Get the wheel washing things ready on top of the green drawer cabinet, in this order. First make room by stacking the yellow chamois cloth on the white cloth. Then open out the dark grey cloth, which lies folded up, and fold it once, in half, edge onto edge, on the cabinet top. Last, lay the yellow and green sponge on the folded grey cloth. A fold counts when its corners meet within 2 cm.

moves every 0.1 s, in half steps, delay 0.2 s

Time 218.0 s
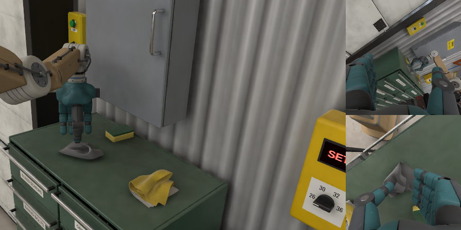C524 R429641518503599487471513595051t500461680i543537683m514537683r486537683l457537683e416570443 L288634524589503546525413457156t500596680i543407684m514407684r486407684l457407684e243591421

R496528496i500501500m500501500r500501500l500501500
R494518496
R496504494
hold
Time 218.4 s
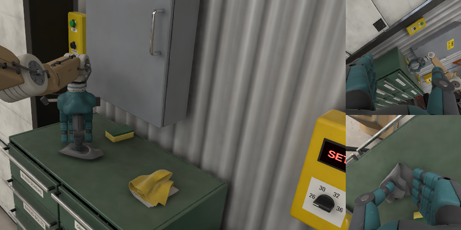C524 R429649518503599487471513595050t500461680i543537683m514537683r486537683l457537683e414569445 L288634523589503546525413457156t500596680i543407684m514407684r486407684l457407684e243591421

L500492492
hold
hold
hold
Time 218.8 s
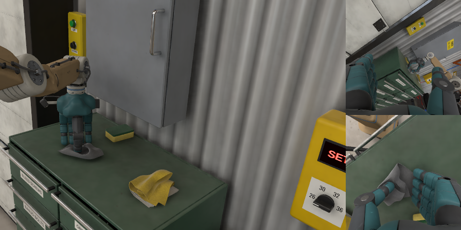C524 R429650518503599488471513595051t500461680i543537683m514537683r486537683l457537683e413570444 L288633524589503545525413457156t500596680i543407684m514407684r486407684l457407684e243591421

hold
hold
R496492490
hold
R498494492
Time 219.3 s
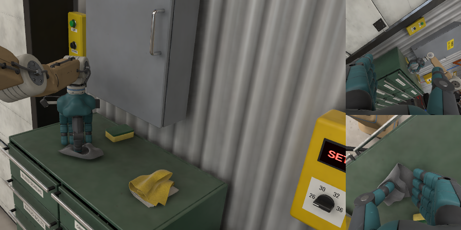C524 R429650518503599488471513595051t500461680i543537683m514537683r486537683l457537683e413570444 L288634524589503545525413457156t500596680i543407684m514407684r486407684l457407684e243591421

hold
hold
hold
hold
R498496492
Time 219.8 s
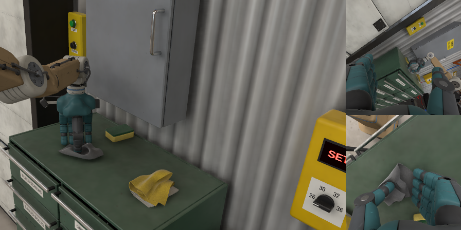C524 R429650518503599488471513595051t500461680i543537683m514537683r486537683l457537683e414570444 L288634524589503545525413457156t500596680i543407684m514407684r486407684l457407684e243591421

R498500492
R498502492
R496502492
hold
hold
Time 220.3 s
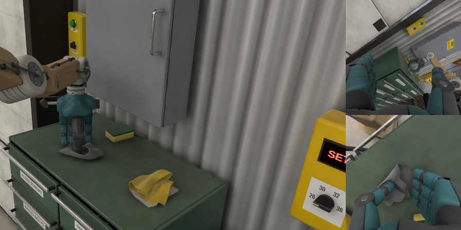C524 R429651518504599488471512595051t500461680i543537683m514537683r486537683l457537683e414570444 L287633523589503545525413457156t500596680i543407684m514407684r486407684l457407684e243591421

hold
R498500488t500494501i500505501m500505501r500506501l500506501
R500502484502498502500t500492501i500507501m500507501r500509501l500509501
R500502480504498502500t500495500i500505500m500505500r500507500l500507500
R500502480504500502500t500492500i500508500m500508500r500512500l500512500
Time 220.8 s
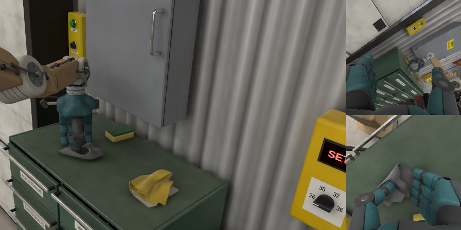C524 R429651518504599489471512595052t500460680i543537683m514537683r486537683l457537683e414571444 L287634523589503545525413457156t500596680i543407684m514407684r486407684l457407684e243591421

R500502480504500504500t500497500i500503500m500503500r500507500l500507500
R500502482504500504500t500492500i500506500m500506500r500512500l500512500
R500502482t500496500i500502500m500502500r500508500l500508500
R500502482500500502500t500491500i500506500m500506500r500513500l500513500
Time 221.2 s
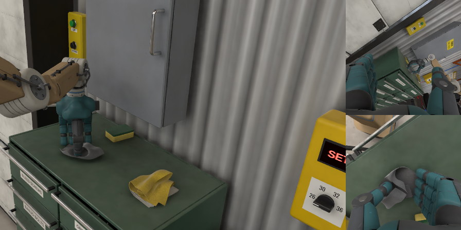C524 R430651516503600493470507595067t500453680i543546683m514546683r486546683l457546683e418577437 L288633523589503545525413457156t500596680i543407684m514407684r486407684l457407684e243591421

R500502484502500502500t500495500i500501500m500501500r500509500l500509500
R502502482t500491500i500505500m500505500r500513499l500513499
R502502484t500495500i500501500m500501500r500509500l500509500
R500502484500500502500t500491500i500505500m500505500r500514499l500514499
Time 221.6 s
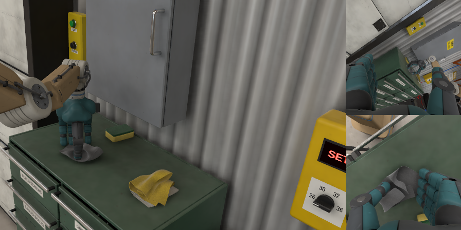C524 R430651513501600497470504595082t500447681i543554683m514554683r486554683l457554683e421581431 L288633523589503545525413457156t500596680i543407684m514407684r486407684l457407684e243591421

R500502484t500494499i500501500m500501500r500510499l500510499
R500502482500500500500t500488499i500505500m500505500r500515499l500515499
R500502484t500493499i500500501m500500501r500510499l500510499
R500502484t500489500i500504501m500504501r500514499l500514499
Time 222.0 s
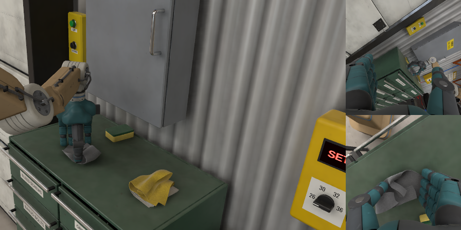C524 R431652511501600498470502595095t500441681i543561683m514561683r486561683l457561683e422583429 L288633523589503545525413457156t500596680i543407684m514407684r486407684l457407684e243591421

R500502486498500502500t500484500i500507500m500509500r500519498l500519498
Rt500480500i500512500m500515500r500525497l500525497
Rt500484500i500513500m500519499r500529495l500529495
R498502494498500500500t500485501i500513501m500521499r500531494l500530494
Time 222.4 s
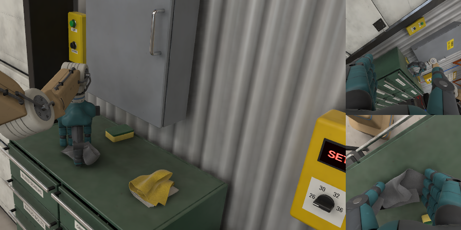C524 R431652509500600499470501595119t500429680i543573683m514573683r486573683l457573683e424585426 L288633523589503545525413457156t500596680i543407684m514407684r486407684l457407684e243591421

Rt500485501i500509502m500518499r500527494l500527494
Rt500489501i500502502m500512499r500520494l500520494
Ri500495503m500500501r500511496l500511496
R498498496t500495498m500492503r500502499l500505497
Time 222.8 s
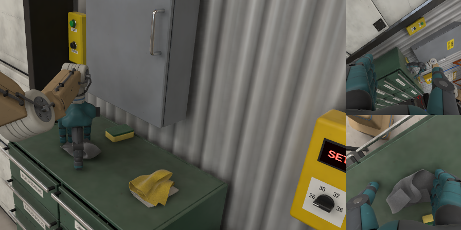C524 R431652509500600499470501595157t500412681i543598681m514598681r486598681l457598681e424585425 L288633523589503545525413457156t500596680i543407684m514407684r486407684l457407684e243591421

Rt500496498i500491503r500496502l500504498
Ri500490504m500490504r500493503l500501500
Rt500499499m500491503r500492503l500501500
R498488496500500500500m500491503r500491503l500499500
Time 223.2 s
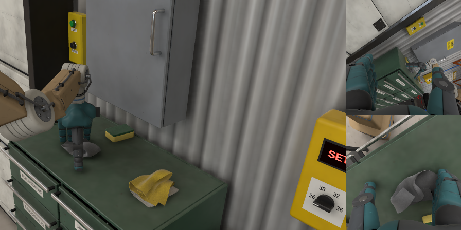C524 R431652509500600499470501595157t500404680i543602681m514602681r486602680l457602680e423585426 L288633523589503545525413457156t500596680i543407684m514407684r486407684l457407684e243591421

R500468494498502500500t500500501m500491503r500491503l500499500
R502448496i500496501m500495501r500495501l500499500
R500440498m500498500r500498500l500499500
R496446498498496500500t500505500i500496500m500495500r500495500l500496500
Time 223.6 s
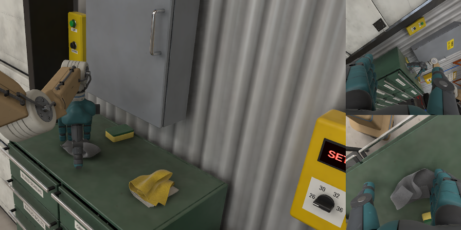C524 R431647508500600499470501595157t500403680i543594683m514594683r486594683l457594683e425584425 L288633524589503545525413457156t500596680i543407684m514407684r486407684l457407684e243591421

R494456500498490500500t500506502i500497501m500497501r500497501l500498501
R492468504500484500500t500501500i500499500m500499500r500499500l500499500
R492480508500476500500t500504499i500495500m500495500r500495500l500495500
R492486512500470500500t500509499i500491500m500491500r500491500l500491500
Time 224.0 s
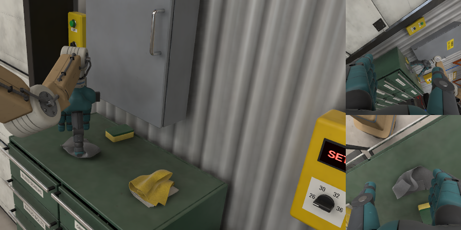C524 R431639509500600498465502594157t500407681i543591684m514591684r486591684l457591684e427582426 L288633523589503545525413457156t500596680i543407684m514407684r486407684l457407684e243591421

R490488512500468500500t500510499i500489500m500489500r500489500l500489500
R490488512500468500500t500510499i500489500m500489500r500489500l500489500
R490488510500468500500t500510499i500489499m500489499r500489499l500489499
R490490508502470500500t500511500i500489500m500489500r500489500l500489500
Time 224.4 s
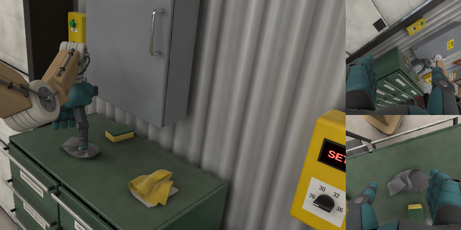C524 R429636512500600498445502584141t500415681i543581684m514581684r486581684l457581684e425580429 L288633524589503545525413457156t500596680i543407684m514407684r486407684l457407684e243591421

R490490510502470500500t500511500i500489500m500489500r500489500l500489500
R490490512500468500500t500511500i500488500m500488500r500488500l500488500
R490490512500468500500t500511500i500489500m500489500r500489500l500489500
R490490510502470500500t500511500i500489500m500489500r500489500l500489500
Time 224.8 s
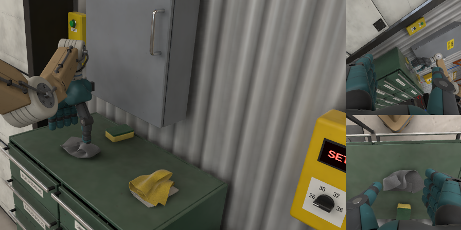C524 R427635515500600499427501568117t500426681i543568684m514568684r486568684l457568684e423579432 L288633523589503545525413457156t500596680i543407684m514407684r486407684l457407684e243591421

R490488510502468502500t500511500i500489500m500489500r500489500l500489500
R490488510500468502500t500511500i500488500m500488500r500488500l500488500
R490488510500470500500t500511500i500488500m500488500r500488500l500488500
R490488510502470500500t500511500i500488500m500488500r500488500l500488500
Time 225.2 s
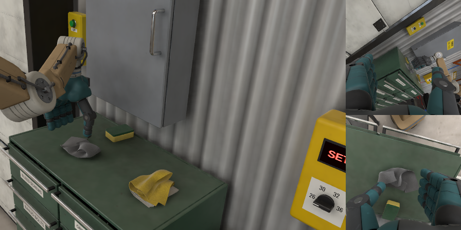C524 R425633518499600499411500545090t500438681i543553684m514553684r486553684l457553684e421576436 L288633523589503545525413457156t500596680i543407684m514407684r486407684l457407684e243591421

R488490510502468500500t500511500i500488500m500488500r500488500l500488500
R490490508502474500500t500511500i500488500m500488500r500488500l500488500
R494492502500486500500t500512500i500487500m500487500r500487500l500487500
Rt500512500i500489500m500489500r500489500l500489500
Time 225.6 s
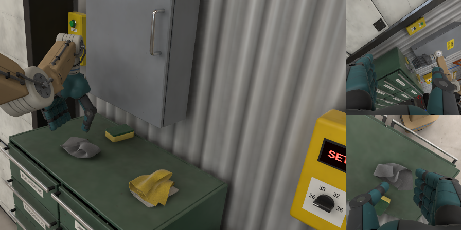C524 R423632521500600500403500524065t500449681i543539684m514539684r486539684l457539684e419575438 L288634524589503545525413457156t500596680i543407684m514407684r486407684l457407684e243591421

Rt500512500i500494500m500494500r500494500l500494500
Rt500512500i500496500m500496500r500496500l500496500
Rt500504499i500497499m500497499r500497499l500497499
Rt500510497i500494498m500494498r500494498l500494498
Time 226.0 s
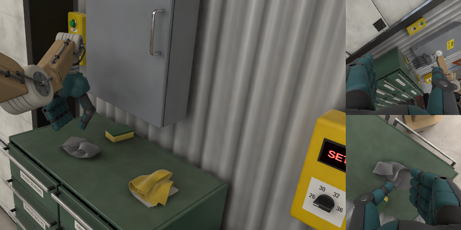C524 R423632521500600499402500522043t500461681i543530684m514530684r486530684l457530684e419574438 L288634523589503545525413457156t500596680i543407684m514407684r486407684l457407684e243591421

R498496498t500504500i500499500m500499500r500499500l500499500
Rt500505499i500499500m500499500r500499500l500499500
R498496498t500511497i500497499m500497499r500497499l500497499
Rt500502500i500502500m500502500r500502500l500502500
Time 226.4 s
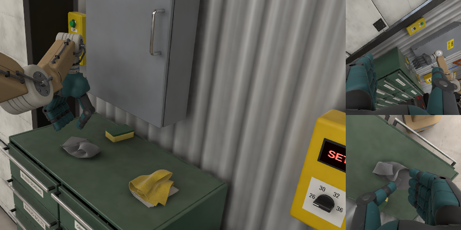C524 R423632522500600499403500522034t500467680i543526683m514526683r486526683l457526683e419574438 L288634523589503545525413457156t500596680i543407684m514407684r486407684l457407684e243591421

R498496496t500500501
Ri500503501m500503501r500503501l500503501
R496500494502490500500
R494504492502476500500
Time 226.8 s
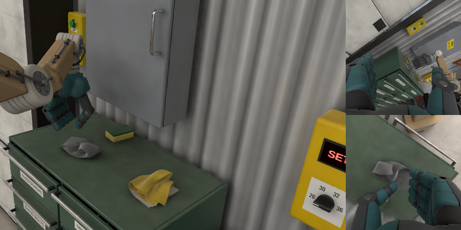C524 R423632522500600499403500522033t500469680i543528683m514528683r486528683l457528683e419574439 L288633523589503545525413457156t500596680i543407684m514407684r486407684l457407684e243591421

R494506490500468502500
R494506492500466502500
R494506492500468502500
R492508490500468502500
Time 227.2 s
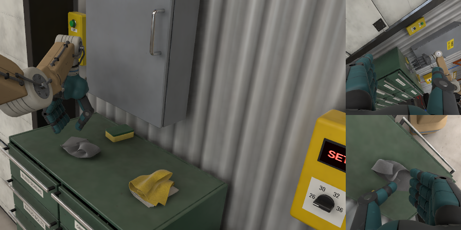C524 R423634521499600499400499504034t500469680i543528683m514528683r486528683l457528683e419576438 L288633523589503545525413457156t500596680i543407684m514407684r486407684l457407684e243591421

R494508490500468502500
R494506490500468502500
R494506490500468502500
R492506490500468502500t500499500i500501500m500501500r500501500l500501500
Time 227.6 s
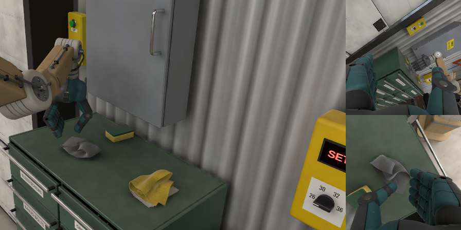C524 R422636520498600499402497479034t500468680i543528683m514528683r486528683l457528683e419577437 L288634523589503545525413457156t500596680i543407684m514407684r486407684l457407684e243591421

R492506490500468502500
R492506490500468502500
R494508490500468502500
R494510490500470500500
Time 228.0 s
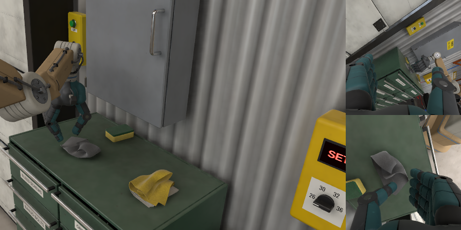C524 R420639518496600498410496456035t500468680i543529683m514529683r486529683l457529683e418578436 L288634523589503545525413457156t500596680i543407684m514407684r486407684l457407684e243591421

R494516492500480500500
R496520494502492500500
R498526494
R498530496500500500500
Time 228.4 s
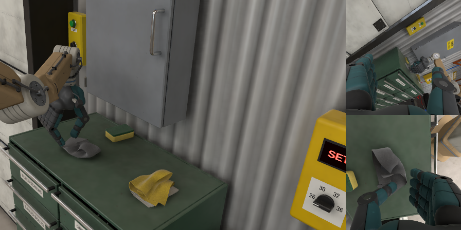C524 R419642517496600497420495440036t500468680i543529683m514529683r486529683l457529683e417579435 L288633523589503545525413457156t500596680i543407684m514407684r486407684l457407684e243591421

R500530496
R500526498
R500516496
R498504496
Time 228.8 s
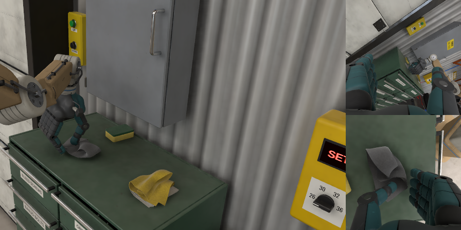C524 R419650517496600497420495440036t500468680i543529683m514529683r486529683l457529683e416580435 L288634524589503545525413457156t500596680i543407684m514407684r486407684l457407684e243591421

hold
hold
hold
hold
R498498496
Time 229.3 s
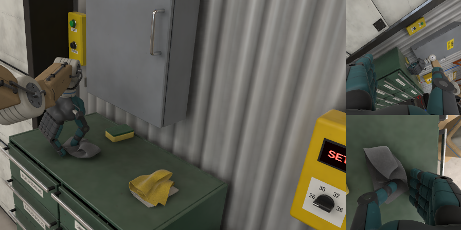C524 R419651517496600497420495440036t500468680i543529683m514529683r486529683l457529683e415580435 L288634523589503545525413457156t500596680i543407684m514407684r486407684l457407684e243591421

R498500496
hold
hold
hold
Rt500498501
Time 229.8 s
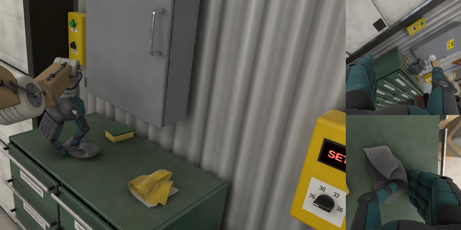C524 R420651517497600497420496440035t500468680i543529683m514529683r486529683l457529683e415580435 L287633523589503545525413457156t500596680i543407684m514407684r486407684l457407684e243591421

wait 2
R498498494502500500500
R498500494504500496500
R498500494504500494500
hold
Rt500503500i500496500m500496500r500496500l500496500
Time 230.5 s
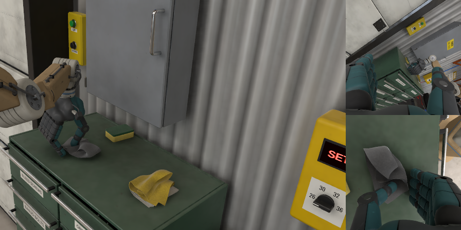C524 R419652517498600499420498440036t500468680i543529683m514529683r486529683l457529683e415582434 L287634524589503545525413457156t500596680i543407684m514407684r486407684l457407684e243591421

R498500496t500504499i500499500m500499500r500499500l500499500
R496500494t500508498i500497499m500497499r500497499l500497499
R494500492498500502500t500513497i500496499m500496499r500496499l500496499
R494500492498500504500t500511497
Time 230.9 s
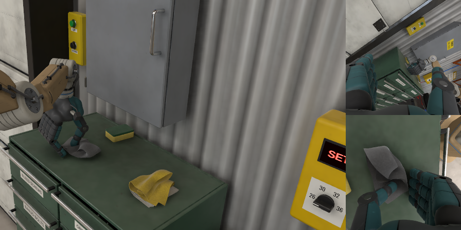C524 R419652517500600500420500440033t500469680i543527683m514527683r486527683l457527683e415583433 L287633523589503545525413457156t500596680i543407684m514407684r486407684l457407684e243591421

R496498492498500506500t500511497i500495499m500495499r500495499l500495499 L500494494
R498498494496500506500t500509497i500495499m500495499r500495499l500495499
R500498496496500504500t500508498i500495499m500495499r500495499l500495499
R498498496498500504500
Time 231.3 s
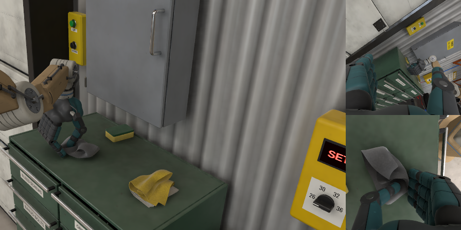C524 R418652516498600499420498440019t500479678i543524683m514524683r486524683l457524683e415583433 L288634523589503545525413457156t500596680i543407684m514407684r486407684l457407684e243591421

Rt500505499i500497500m500497500r500497500l500497500
R498498496i500497500m500497500r500497500l500497500
Rt500503500i500497500m500497500r500497500l500497500
R498498498500500500500t500503500i500497500m500497500r500497500l500497500
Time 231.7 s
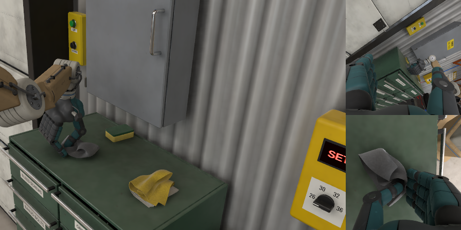C524 R418653516495600497421494440008t500486676i543519682m514519682r486519682l457519682e415581434 L288634524589503545525413457156t500596680i543407684m514407684r486407684l457407684e243591421

Rt500503500i500497500m500497500r500497500l500497500
R500500496t500503500i500497500m500497500r500497500l500497500
Rt500503500i500497500m500497500r500497500l500497500
Rt500503500i500497500m500497500r500497500l500497500
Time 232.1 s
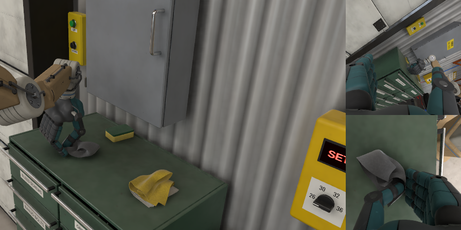C524 R418653516495600496420494440001t500489676i543516682m514516682r486516682l457516682e415581435 L288634523589503545525413457156t500596680i543407684m514407684r486407684l457407684e243591421

Rt500503500
Rt500504499i500497500m500497500r500497500l500497500
R502500496i500497499m500496499r500496499l500497499
Rt500505498i500496499l500496499
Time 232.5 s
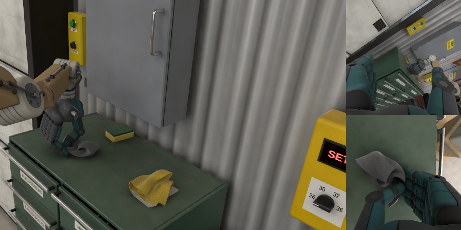C524 R418652516495600496420494440000t500490676i543514682m514514682r486514682l457514682e415580435 L287634523589503545525413457156t500596680i543407684m514407684r486407684l457407684e243591421

hold
hold
hold
R500498496
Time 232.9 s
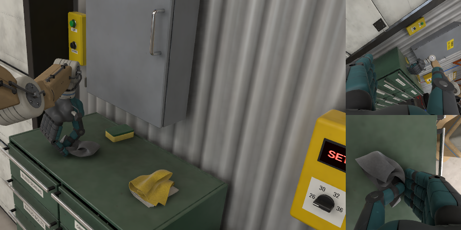C524 R418652516495600496420494440000t500490676i543513682m514513682r486513682l457513682e415580435 L288634523589503545525413457156t500596680i543407684m514407684r486407684l457407684e243591421

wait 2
R502482494506498496500
R502466492512498490500
R502458490514498488500
R500456490512498490500
R502458494512498490500
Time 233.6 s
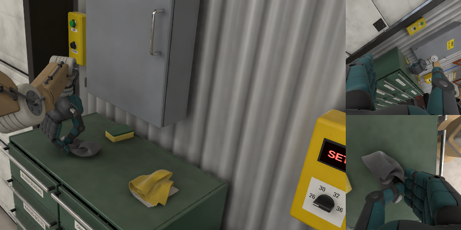C524 R419648516500600502421501439000t500490677i543513682m514513682r486513682l457513682e416584431 L288634524589503545525413457156t500596680i543407684m514407684r486407684l457407684e243591421

R502458498514498488500
R500456496514496488500
R500450492516496486500
R502446492518496484500
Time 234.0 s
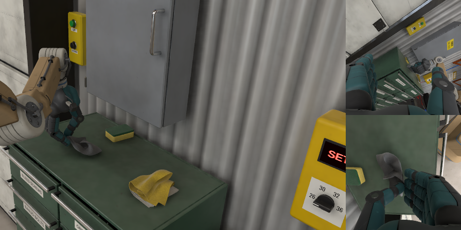C524 R420640515508599512423514438000t500490677i543513682m514513682r486513682l457513682e418588425 L288634523589503545525413457156t500596680i543407684m514407684r486407684l457407684e243591421

R502444490520496484500
R500444490520496486500
R502446490520496486500
R504446492520496484500
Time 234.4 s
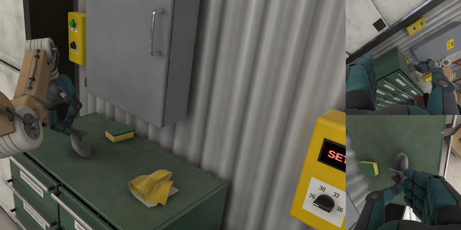C524 R420628514518595527427531439000t500490677i543513682m514513682r486513682l457513682e419592419 L288633523589503545525413457156t500596680i543407684m514407684r486407684l457407684e243591421

R504446492520496484500
R502446492520496484500
R504448492518496482500
R506446492520496482500
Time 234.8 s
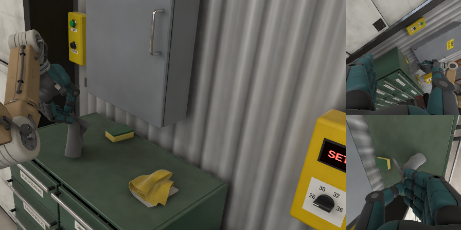C524 R421617513527587542434548443000t500490677i543513682m514513682r486513682l457513682e419596413 L288633523589503545525413457156t500596680i543407684m514407684r486407684l457407684e243591421

R504448492518496486500
R502466494512498492500
R502488496504500496500
hold
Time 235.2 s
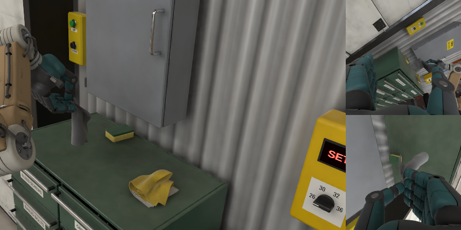C524 R422606512534577554442562448000t500490677i543513682m514513682r486513682l457513682e418599408 L288633523589503545525413457156t500596680i543407684m514407684r486407684l457407684e243591421

R500498498
hold
hold
hold
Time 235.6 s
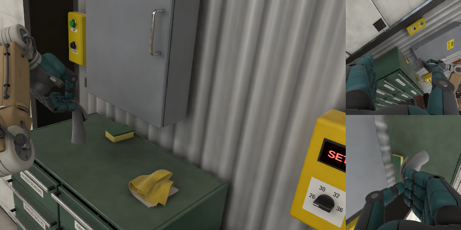C524 R423606512535576554442563448000t500490677i543513682m514513682r486513682l457513682e418599408 L288633524589503545525413457156t500596680i543407684m514407684r486407684l457407684e243591421

hold
hold
hold
hold
